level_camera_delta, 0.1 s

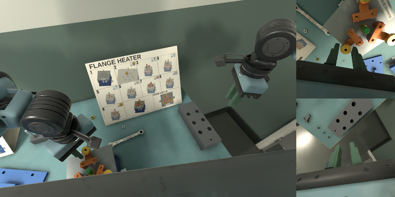R 279 360 293, 1 100 0, 17 -1 99, 23. L -199 442 156, 0 100 0, -59 0 -81, 32. Base. Head -7 50. Camera 612, 0 77 64, 100 0 0

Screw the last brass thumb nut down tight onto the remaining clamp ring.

R500501500 L500501500500444500500 B500500500
